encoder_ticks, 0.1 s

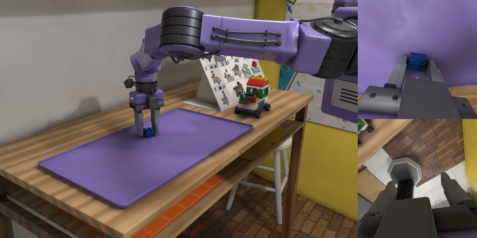R joints 161 56 43 116 -16 -112 82, 401 -257 303, 0 0 -100, 0 -100 0, 94. L joints 108 63 51 83 -56 -81 -137, 530 440 26, 0 0 -100, -7 100 0, 44. Torso joints 705. Camera -408 861 424, 82 -47 -34, -49 -87 0
3880,2690,2537,3370,1863,769,2977,94,3277,2767,2631,2997,1416,1121,484,44,705

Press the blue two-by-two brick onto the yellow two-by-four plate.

3880,2690,2537,3370,1863,769,2977,94,3276,2767,2631,2997,1416,1122,484,4,705
